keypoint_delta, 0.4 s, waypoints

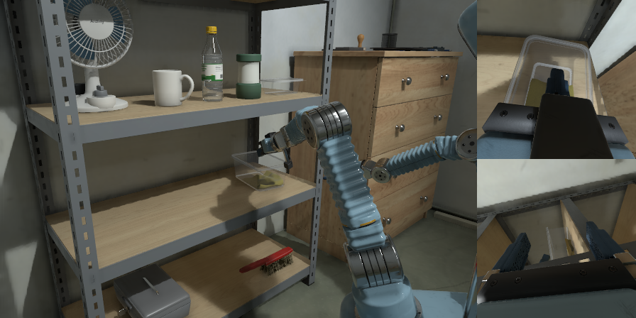R 357 432 1328, -75 12 65, 9 99 -8, 94. L 87 371 1298, -43 50 75, 87 0 49, 0. Camera 942, 0 29 96, 100 0 0

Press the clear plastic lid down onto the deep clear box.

R499498499500504503502504500 L500511499500500501500500501
